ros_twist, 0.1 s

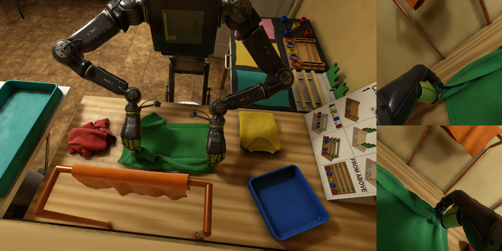R 518 -155 61, 39 4 -92, 92 8 39, 0, tips 14 47 121, 23 57 125, 5 59 125, -12 53 122, -27 55 109. L 541 156 49, 37 0 -93, -93 0 -37, 0, tips 15 -44 122, 19 -58 125, 4 -54 123, -13 -52 122, -27 -54 109. Base. Camera 837 92 812, -51 -5 -86, -10 100 0

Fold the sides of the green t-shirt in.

right_twist: {linear: {x: 0.066, y: 0.000, z: 0.069}, angular: {x: -0.01, y: 0.09, z: 0.01}}
right_gripper: {position: 0.000}
right_thumb: {thumb_x: 0.000, thumb_y: 0.000, thumb_z: 0.000}
right_index: {index_x: 0.000, index_y: 0.000, index_z: 0.000}
right_middle: {middle_x: 0.000, middle_y: 0.000, middle_z: 0.000}
right_ring: {ring_x: 0.000, ring_y: 0.000, ring_z: 0.000}
right_little: {little_x: 0.000, little_y: 0.000, little_z: 0.000}
left_twist: {linear: {x: 0.021, y: 0.005, z: 0.034}, angular: {x: -0.02, y: 0.09, z: 0.00}}
left_gripper: {position: 0.000}
left_thumb: {thumb_x: 0.000, thumb_y: 0.000, thumb_z: 0.000}
left_index: {index_x: 0.000, index_y: 0.000, index_z: 0.000}
left_middle: {middle_x: 0.000, middle_y: 0.000, middle_z: 0.000}
left_ring: {ring_x: 0.000, ring_y: 0.000, ring_z: 0.000}
left_little: {little_x: 0.000, little_y: 0.000, little_z: 0.000}
cmd_vel: {linear: {x: 0.000, y: 0.000}, angular: {z: 0.00}}
